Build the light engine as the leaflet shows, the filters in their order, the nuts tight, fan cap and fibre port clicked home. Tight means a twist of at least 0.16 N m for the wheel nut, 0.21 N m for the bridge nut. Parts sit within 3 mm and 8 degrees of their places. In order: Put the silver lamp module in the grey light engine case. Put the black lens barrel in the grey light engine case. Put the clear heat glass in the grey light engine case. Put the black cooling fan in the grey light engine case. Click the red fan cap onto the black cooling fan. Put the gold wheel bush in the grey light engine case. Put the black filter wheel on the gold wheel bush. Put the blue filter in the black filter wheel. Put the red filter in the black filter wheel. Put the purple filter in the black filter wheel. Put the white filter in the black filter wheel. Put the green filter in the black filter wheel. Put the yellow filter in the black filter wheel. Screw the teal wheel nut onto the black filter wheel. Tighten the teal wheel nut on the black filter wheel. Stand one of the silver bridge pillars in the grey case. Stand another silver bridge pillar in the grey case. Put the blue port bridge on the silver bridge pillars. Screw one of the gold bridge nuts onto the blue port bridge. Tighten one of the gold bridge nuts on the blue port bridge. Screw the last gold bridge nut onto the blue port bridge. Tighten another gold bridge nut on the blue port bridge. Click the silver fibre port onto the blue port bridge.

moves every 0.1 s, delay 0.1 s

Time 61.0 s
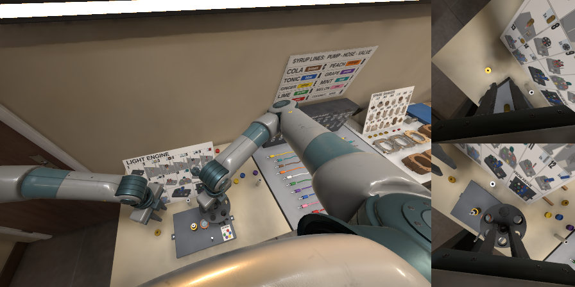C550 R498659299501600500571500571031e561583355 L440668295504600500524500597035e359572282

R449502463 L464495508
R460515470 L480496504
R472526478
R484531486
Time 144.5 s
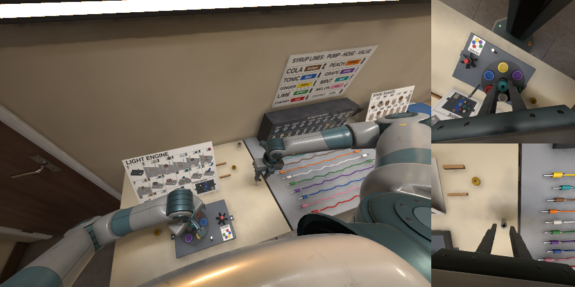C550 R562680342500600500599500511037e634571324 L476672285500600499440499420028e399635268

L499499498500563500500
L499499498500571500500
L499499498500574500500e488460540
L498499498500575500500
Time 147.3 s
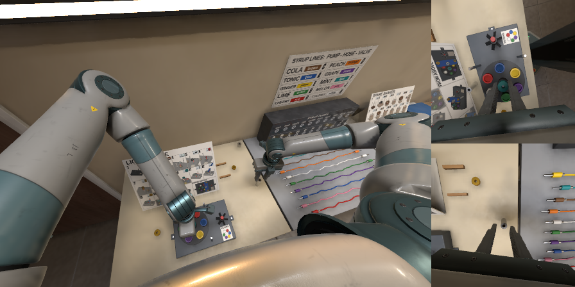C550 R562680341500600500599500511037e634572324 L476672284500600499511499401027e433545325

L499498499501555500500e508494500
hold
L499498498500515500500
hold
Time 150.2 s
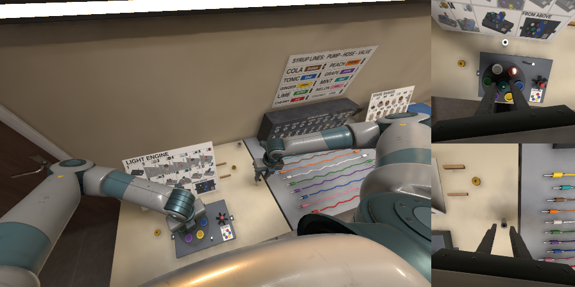C550 R562680342500600500599500511037e634571324 L476672285501600500581500559037e393599300

L499500499500434500500
L499500499500453500500
L499500499500474500500
hold
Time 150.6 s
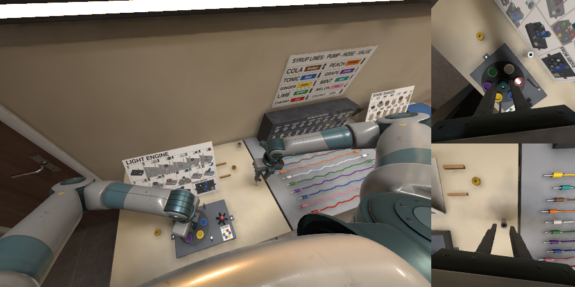C550 R562680342500600500599500511037e635571324 L476672285501600500522500598037e392611291

L500499499501497500483
L499499499
hold
hold
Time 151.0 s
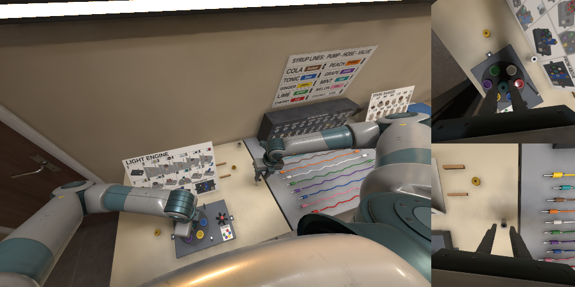C550 R562680342500600500599500511037e634571324 L476672285500600500513500599029e392612290

L499499499500505500500
L499499499500523500500
L499499499500543500500
L499499499501558500500
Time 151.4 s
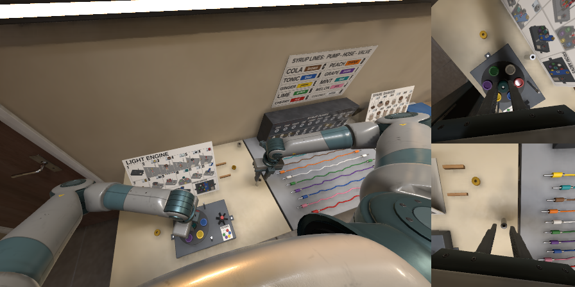C550 R562680342500600500599500511037e634572325 L476672285500600500525500597029e392611291

L499499499501566500500
L499499498500568500500e507458531
L499499498500569500500
L499499498500569500500
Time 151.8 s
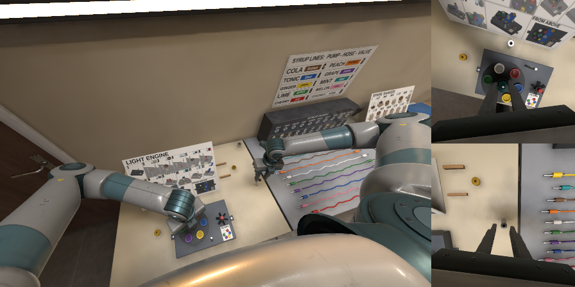C550 R562680342500600500599500511037e634572324 L476672285501600500583500556029e393601299

L499499498500569500500
L499499498500569500500
L498499497500569500500
L498498497500568500500e520456525
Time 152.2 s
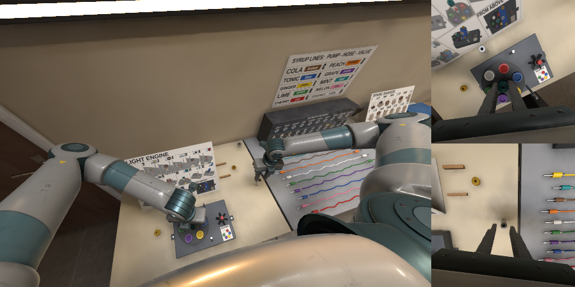C550 R562680341500600500599500511037e634572324 L476672285500600500599499483029e397588308

L498498497500568500500
L498498497500569500500
L498498498500569500500
L497498498500569500500
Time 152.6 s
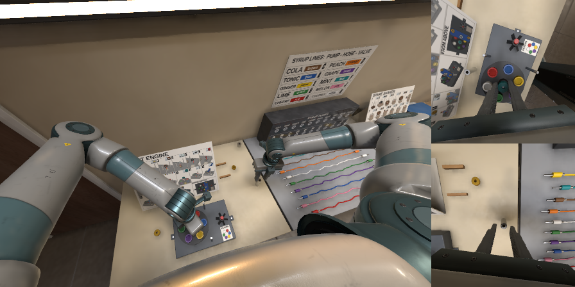C550 R562680341500600500599500511037e634572324 L477672284500600499560499420029e404574316

L497498498500569500500e537453518
L497498499500570500500
L499498499500565500500
L500498499500546500500
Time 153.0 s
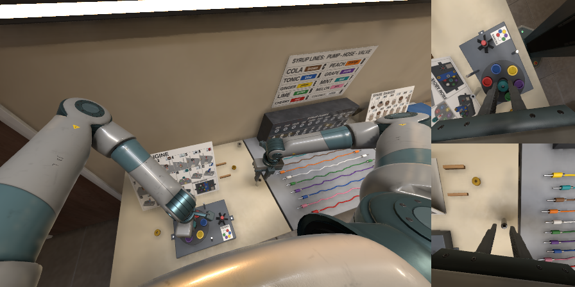C550 R562680341500600500599500511037e634572324 L476672285500600500488500401027e415561322

hold
L499499499500487500500
hold
hold
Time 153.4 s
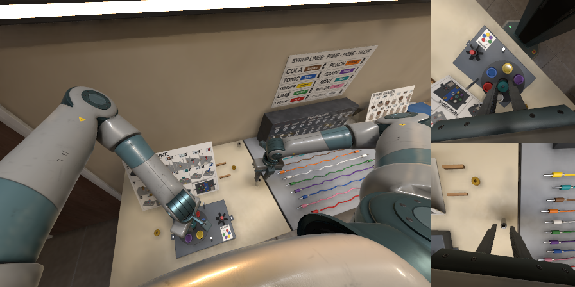C550 R562680341500600500599500511037e634572324 L476672284500600499468499405029e420555324

hold
hold
L500500499500503500490
L500500499500507500500
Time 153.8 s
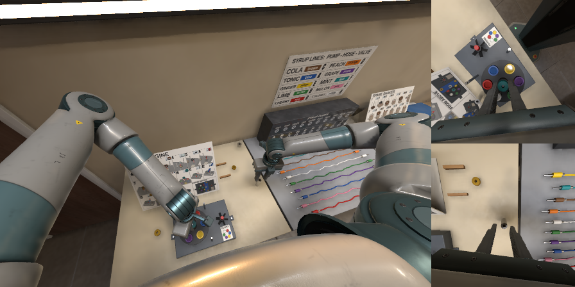C550 R562680342500600500599500511037e634572324 L476672285500600499478499403028e418557323

L500500499500511500500
L499499499500499500500
hold
hold
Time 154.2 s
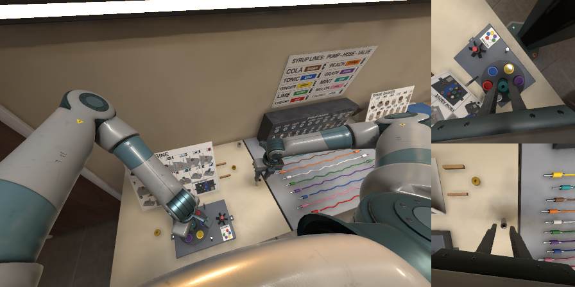C550 R562680342500600500599500511037e634572324 L476672285500600499473499404028e419556323

hold
hold
L499499499500500500515
L499499499500500500510
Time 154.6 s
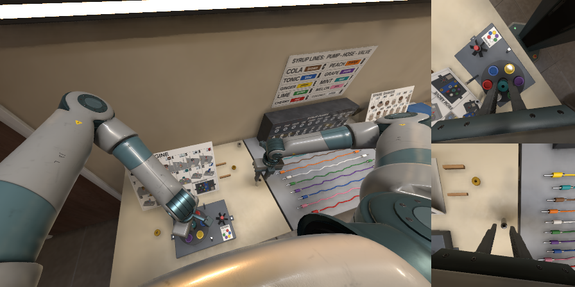C550 R562680341500600500599500511037e634572324 L476672285500600499477499403027e418557323

hold
hold
hold
L500493498
L499485500
